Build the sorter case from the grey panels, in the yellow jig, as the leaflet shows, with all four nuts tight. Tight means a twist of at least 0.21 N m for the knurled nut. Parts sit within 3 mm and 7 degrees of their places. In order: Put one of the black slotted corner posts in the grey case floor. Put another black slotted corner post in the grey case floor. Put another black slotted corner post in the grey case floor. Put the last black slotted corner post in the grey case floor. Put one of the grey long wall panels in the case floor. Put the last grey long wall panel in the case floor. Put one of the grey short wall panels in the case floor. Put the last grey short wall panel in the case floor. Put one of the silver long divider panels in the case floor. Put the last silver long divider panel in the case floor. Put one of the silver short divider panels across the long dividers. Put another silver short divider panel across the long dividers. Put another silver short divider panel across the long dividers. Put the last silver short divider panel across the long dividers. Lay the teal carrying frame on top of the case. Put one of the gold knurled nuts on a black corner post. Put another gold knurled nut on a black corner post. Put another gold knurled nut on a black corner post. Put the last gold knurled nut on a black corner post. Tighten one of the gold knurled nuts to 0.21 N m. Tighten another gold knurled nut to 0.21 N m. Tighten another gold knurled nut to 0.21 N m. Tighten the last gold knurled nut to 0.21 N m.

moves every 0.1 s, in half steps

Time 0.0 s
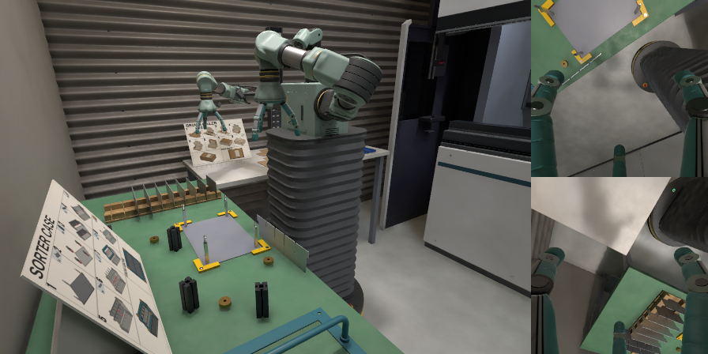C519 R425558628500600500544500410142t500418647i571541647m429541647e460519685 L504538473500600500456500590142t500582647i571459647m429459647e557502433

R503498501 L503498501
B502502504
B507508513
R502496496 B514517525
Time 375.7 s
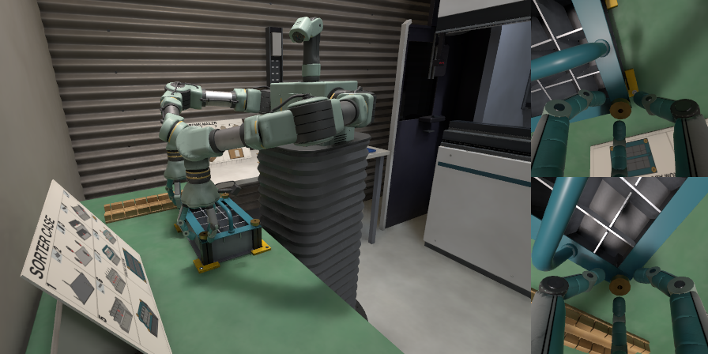C519 R430595473500600500422500437043t500471646i525514646m474514647e418512538 L458595420500600500574500433043t500529646i525486646m474485646e525520402

R503498501500400500500 L503496501500360500500
L503498501500368500500
R500496500500478500500 L501498502500404500500
L503498501500446500500
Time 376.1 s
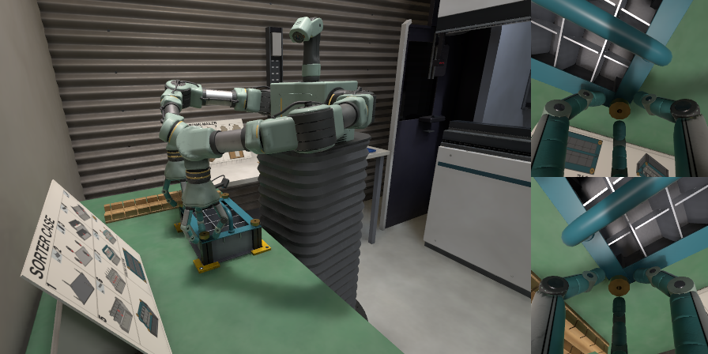C519 R430595473500600500448500415043t500471646i525514646m474514647e418510537 L458595420500600500600500494043t500529646i525486646m474485646e525524401

hold
hold
R504498502
hold
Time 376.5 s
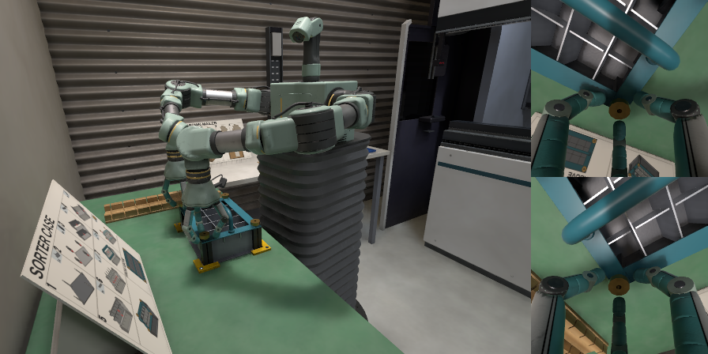C519 R429595473500600500448500414043t500471646i525514646m474514647e418510537 L458595420500600500600500499043t500529646i525486646m474485646e526524401

Rt500508500i493496500m508496500 Lt500493500i493504500m506504500
Rt500501500i498499499m503499499 L501498502t500489500i491505500m509506500
Rt500507498i490494496m510495496 Li494503500m509506500
R501498502t500504500i496498500m505497500 Lt500497499i494503498m506503498
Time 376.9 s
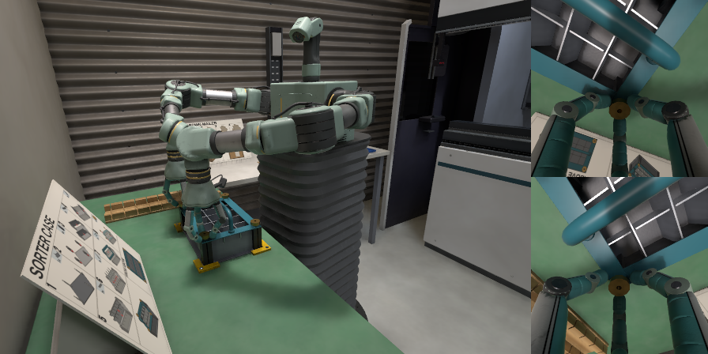C519 R430595473500600500448500414029t500476645i519511645m481511645e418510537 L458595420500600500600500499025t500520646i518489647m482490647e526524401

Rt500503501i498499501m502499501 Lt500491496i487508494m512507494
Rt500502501i500500502m496502501 Lt500485493i480512489m519511489
Rt500504500i498499501m496502500 Lt500487494i483510491m516509491
Rt500505498i494496497m508496497 Lt500490496i488508494m512507494
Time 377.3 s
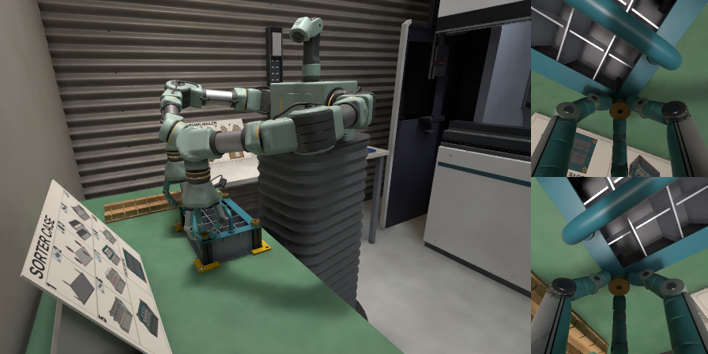C519 R429595473500600500448500414027t500479647i517510647m479512646e418510537 L458595420500600500600500499021t500519645i515490645m483490645e526524401

Rt500511495i487492493m517490493
Rt500513494i484491491m520489491
Rt500510495i487493493m514492493
hold
Rm513493494
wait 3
Li488509493m511508494
hold
hold
R504496502500524500500 L504498502500524500500
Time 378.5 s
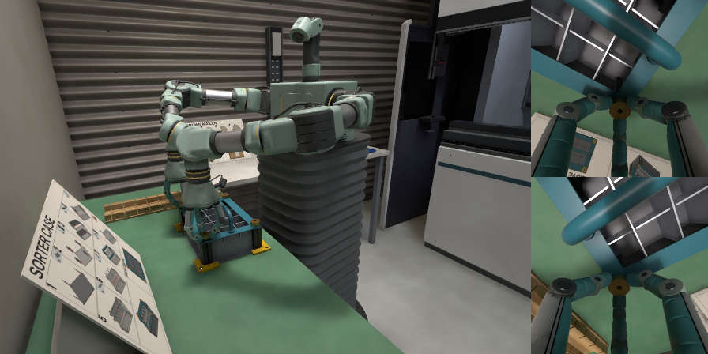C519 R429595473500600500448500414022t500481646i516509645m484509646e418510537 L458595420500600501600500499022t500519646i516491646m483491645e526524401

R504496502500568500500i488493494m513492493 L504496502500566500500
R504496502500610500500 L504496502500606500500
R504496502500636500500 L505496501500630500500
R504496502500644500500 L505498501500638500500
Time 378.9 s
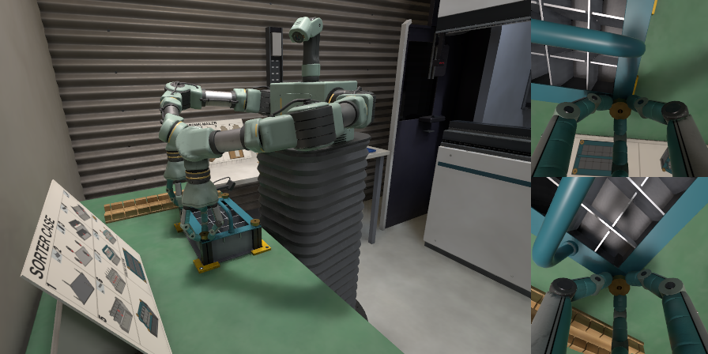C519 R430595473500600500414500448022t500481645i517508645m484510646e418512537 L458595420500600501589500454022t500519646i515490646m483491645e525522401

R502496503500648500500t500511495i485494492m515489491 L504498500500640500500t500489495i488510493m513508494
R502494503500648500500t500512494i482492490m516487490 L504498500500642500500t500487494i486512491m515509492
R505494504500648500500t500514493i480491489m518486488 L504498500500642500500t500486493i484513490m517511491
R505496504500648500500i480492489 L503496501500642500500t500485492i483514489m518511489
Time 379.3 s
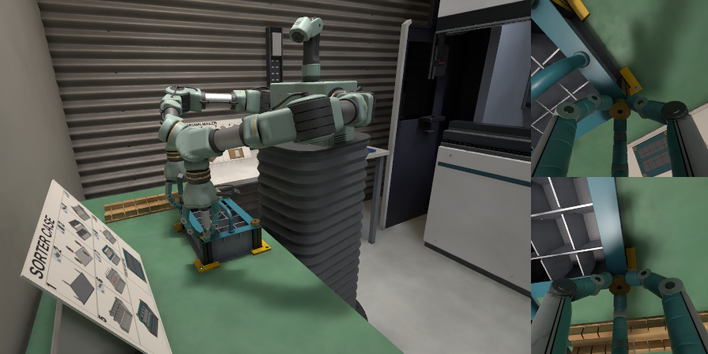C519 R430595472501600500404500528021t500481645i517507645m485510645e417515539 L458595420501600501529500404021t500518646i515491646m483491646e525519402

R505496504500648500500m517486489 L503496501501642502500
R505496504500648500500 L503496501501642502500
R505496504500648500500 L503496501499642503500
R505496504500648500500 L503496501498642501500
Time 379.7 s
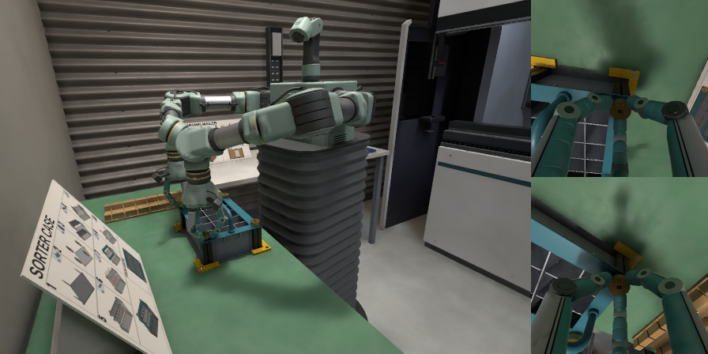C519 R430595472500600500456501590021t500481645i517507645m485510645e416519540 L458595420500600501452501412021t500519645i515491645m483491645e524516402

R505496504500648500500 L503496501498644501500
R505496504500648500500i479494489 L501496502500644500500
R505494504500648500500 L501496502500642500500
R505494501500648500500 L501496502500642500500
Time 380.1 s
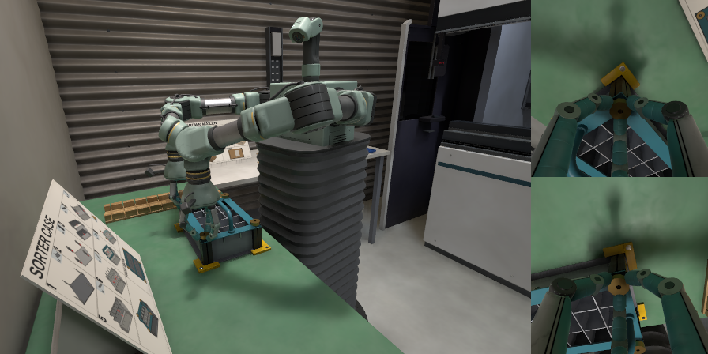C519 R429595472500600499536501593021t500480646i516507645m485509645e416524541 L458595419501600500404500473021t500519645i515491645m483491645e524513403

R505496501500648500500 L501496502500642500500
R505496501500646500500e503544498 L501496502500642500500
R505496501500646500500 L501494502500642500500i484514489m517512490
R505496501500648500500t501515493i481494490m517486488 L502496503500642500500
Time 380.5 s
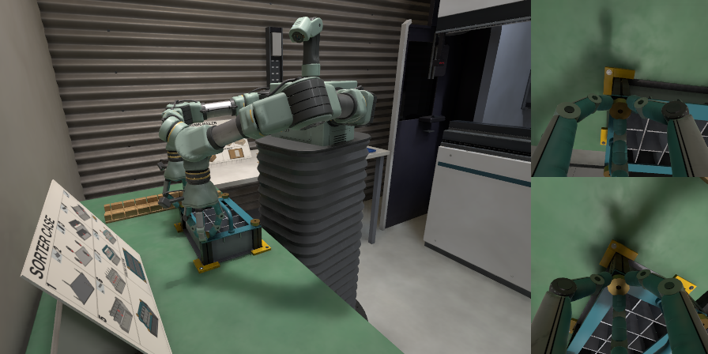C519 R429595472500600499593501537021t500480646i516507645m484509645e416530542 L458595419500600499413501550021t500519645i515491645m483491645e523511404

R504496500500648500500 L502496503500644500500
R504496500500648500500 L502496503500644500500
R503496501500648500500 L502496503500644500500
R503496501500648500500 L504496502500642500500
